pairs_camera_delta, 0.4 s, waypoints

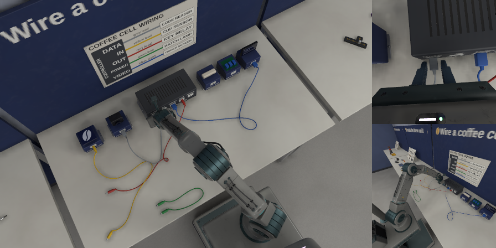R -140 -33 1509, -23 -6 97, 87 -46 17, 29. Base. Camera 1441, -1 -36 -93

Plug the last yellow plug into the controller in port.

position x=-6 y=+47 z=-54 rotation rx=+0.0 ry=-4.0 rz=-9.7 grip=-6 | base forward=+0 left=+0 turn_left=+0.0
